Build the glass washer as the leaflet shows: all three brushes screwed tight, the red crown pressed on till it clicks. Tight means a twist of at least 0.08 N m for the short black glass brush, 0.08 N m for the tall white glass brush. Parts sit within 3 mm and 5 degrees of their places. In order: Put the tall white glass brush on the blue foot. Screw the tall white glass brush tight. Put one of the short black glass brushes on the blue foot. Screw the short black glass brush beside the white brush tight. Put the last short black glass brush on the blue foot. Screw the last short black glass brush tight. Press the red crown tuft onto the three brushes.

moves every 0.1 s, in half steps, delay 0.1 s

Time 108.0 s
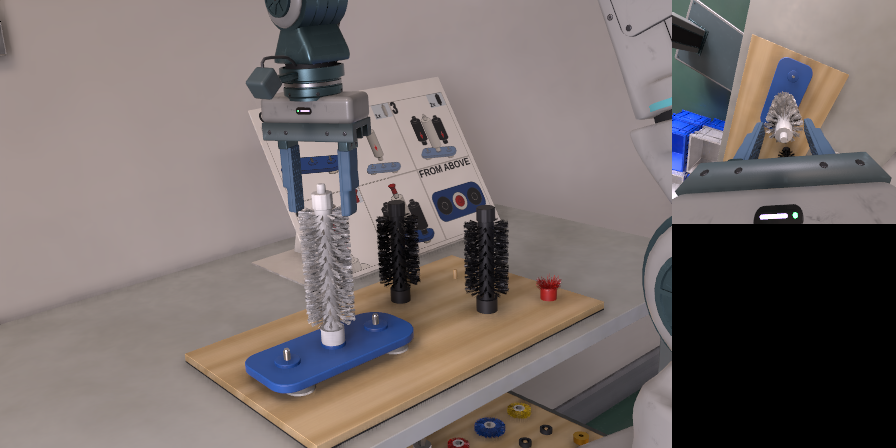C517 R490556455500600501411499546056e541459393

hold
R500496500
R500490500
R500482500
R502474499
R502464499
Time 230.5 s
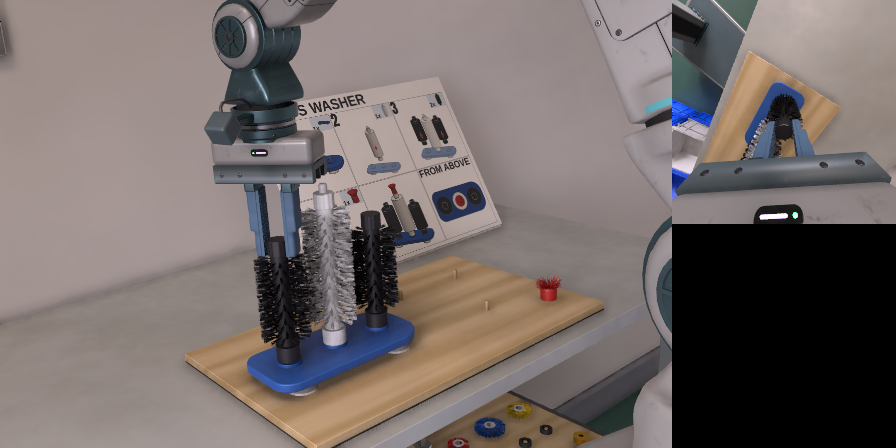C517 R477564445500600501406499534023e536461397

R500502500500562500500
R499502498500572500500
R499502498500580500500
R500502500500586500500
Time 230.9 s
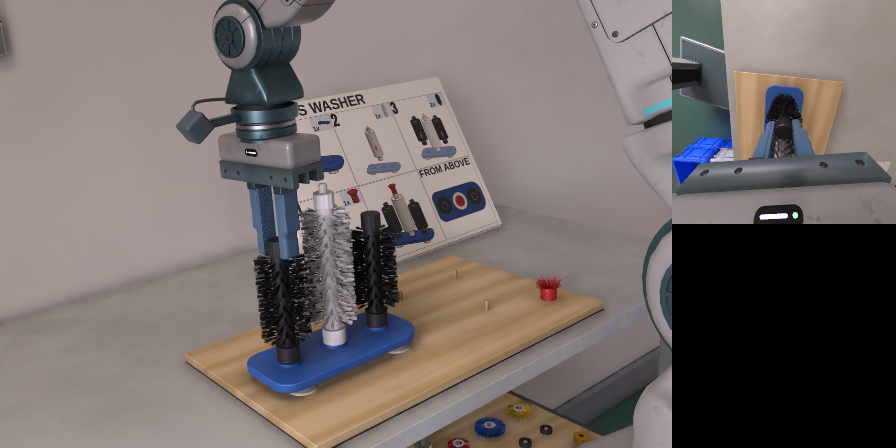C517 R478564445501600501437499578023e534461394

R500502500500586500500
R500502500500586500500
R502502499500586500500
R500502500500586500500
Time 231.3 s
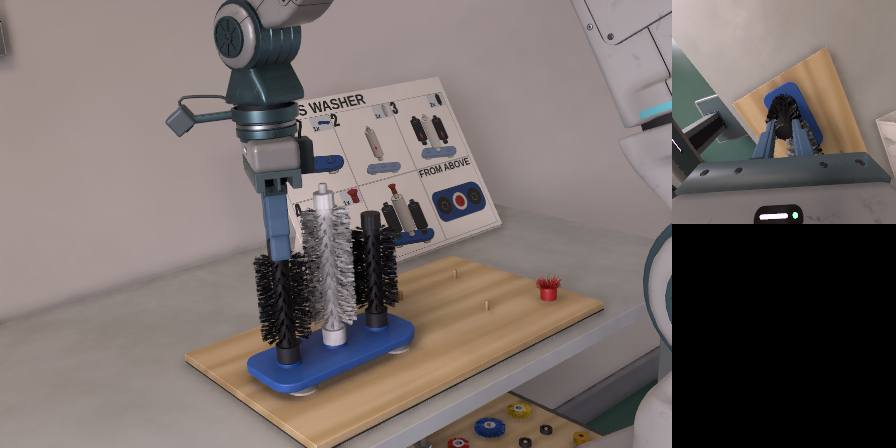C517 R479564444501600501486499599023e533461392

R500502500500586500500
R500502500500586500500
R500502500500586500500
R500502500500586500500
